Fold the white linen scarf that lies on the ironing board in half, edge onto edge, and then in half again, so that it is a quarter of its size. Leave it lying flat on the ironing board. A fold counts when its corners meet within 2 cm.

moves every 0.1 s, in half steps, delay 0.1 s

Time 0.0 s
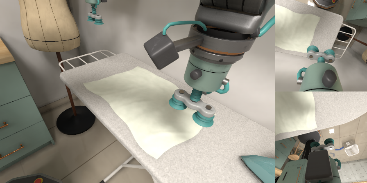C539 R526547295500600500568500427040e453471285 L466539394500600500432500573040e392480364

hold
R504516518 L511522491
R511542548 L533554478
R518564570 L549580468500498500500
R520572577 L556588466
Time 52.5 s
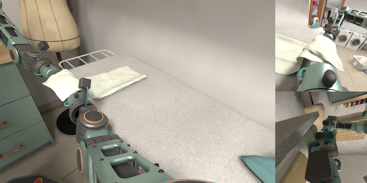C539 R455577349444507582417501444040e511530248 L447577357579507439439500421040e349536427

R563486551489498509500 L556484558492502512500
R558490546484500516500 L551490556485500518500
R547496535480502523500 L539494545478498522500
R536498525478502528500 L528498535474498525500
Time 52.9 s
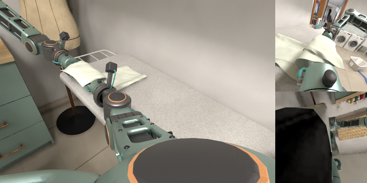C539 R468574360442510581419488443040e510528253 L458574369577510437438488423040e353534426

R528498518477504530500 L521498526472496526500
R524498517475504529500 L517498523472496526500
R522500516475504529500 L516500520472496526500
R520500515475504529500 L516500520474494527500
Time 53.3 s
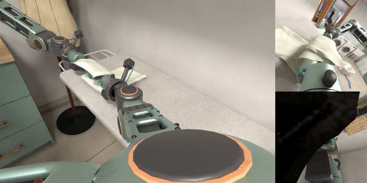C539 R474574364441512580423461449040e511529254 L463574374576511436444461427040e354535426

R517502512476504528500 L515500518474494525500
R515502512478506528500 L513500513473494524500
R511502510478506528500 L509504510472496526500
R510504508475506529500 L509504510474496527500
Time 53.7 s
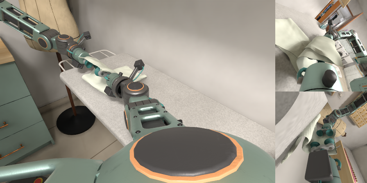C539 R477574366442513580432438461040e511531255 L466574378576513437456438435040e355536426

R512504508475506529500 L511506512474494527500
R515506512476506528500 L513506513474494527500
R524510521474506525500 L522508522476492528500
R536512531475506523500 L533512535478492526500
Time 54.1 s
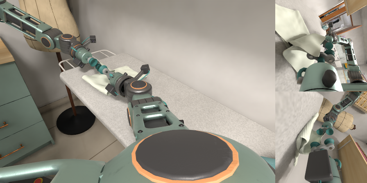C539 R480575369442516580445420476040e511532257 L468575380576516436473419447040e357537426

R549514542478506516500 L545514547486494523500
R559514550485504507500 L555514555492496516500
R563512556489504501500 L560510559498496512500
R565510556490504499500 L559508561501496509500
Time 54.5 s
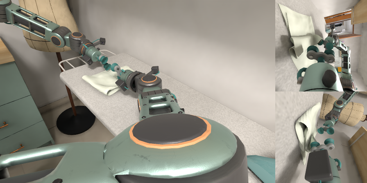C539 R491578378443521579453412490040e510536266 L478578390575521438487412455040e365539424

R563500556494504494500e492524548 L559498561507496505500
R561490555499504491500e491526545 L558490560510496501500
R562478553502504488500e489522545 L558480558512496496500
R557474549505502485500 L553474554513498494500
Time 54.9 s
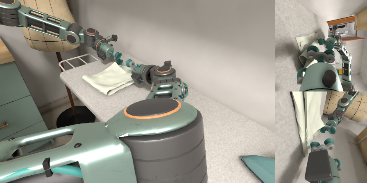C539 R504577390445526580450414494040e508541276 L490577403576526440491414450040e377541420

R536482531 L533480535510498497500
R513492513
hold
hold
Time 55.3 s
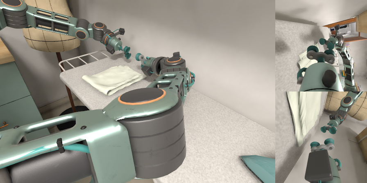C539 R511575395447527580446416492040e506542281 L496575409577528442490417446040e381541417

L500500500
hold
R505496491500498487500 L493502495519506500500
R515492475499492466500 L481502489551514505500
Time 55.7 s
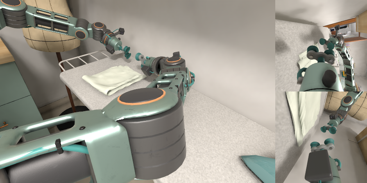C539 R511575395447528580445417492040e507540280 L496575409577528443489417445040e381539417

R521486458498486451500 L467502484573524510500
R523484446496480444500 L462502483580532513500
R526486437494474439500 L460506482578538519500
R528488431491470435500 L460510482575542522500
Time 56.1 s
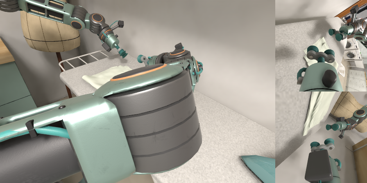C539 R515572386452547574420441486040e505525276 L490576406564560452480453414040e383516410

R527488422487464432500 L460512480569544526500
R525486416484456431500 L462512476562544530500
R527486410479450431500 L463512472554542533500
R527488404473444436500 L467514474546538533500
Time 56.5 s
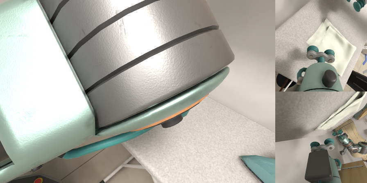C539 R520570370463573557408482464040e497504274 L481578402538588471457489410040e392499392

R524490398468442440500 L469518474539534533500
R521492397466438446500 L471522475533532533500
R518490405465440454500 L472528476530528529500
R517492415466446463500e422454554 L477540480525524526500
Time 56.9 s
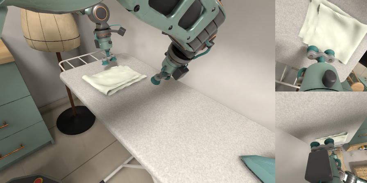C539 R525568349481594528429506430040e482487280 L475582397512599491437500422040e401494375

R510494440473462474500e440472545 L484550486516518520500
R505498472485482488500e470488526 L494554494
L504542499501504503500
L513520505500506500500
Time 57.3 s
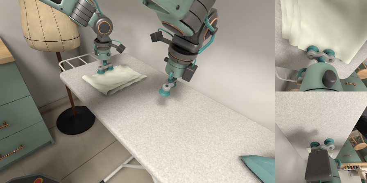C539 R527567339491599511447504416040e475483285 L472592395500600500429500429040e407498370

L518506504500510500500
L520502505500512500500
L521502507500512500500
L523502508500512500500
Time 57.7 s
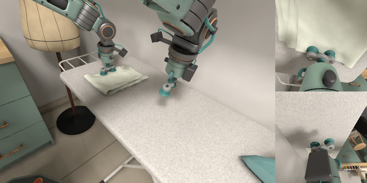C539 R527567339491599510447504416040e475483285 L475593396500600500424500434040e409502370

L521502507500512500500
L519502507500512500500
L516486508500510500500
L509458505
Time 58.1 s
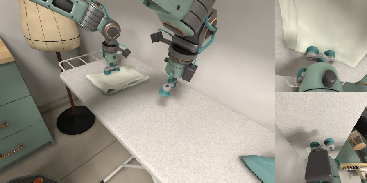C539 R527567339491599510447504416040e475484285 L479593397500600500419500441040e411505370

L497444520500498500500
R498498499 L486448548501492498500
L484470552500490500500
L491488533
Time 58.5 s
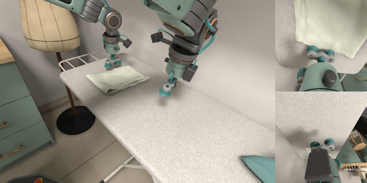C539 R527567339491599511447504416040e475483285 L478583404501600501421501439040e408502372

hold
hold
hold
hold
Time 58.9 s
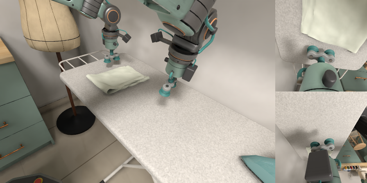C539 R527567339491599510447504416040e474483285 L478582406500600500422500438040e408502373

hold
R497500501
hold
hold
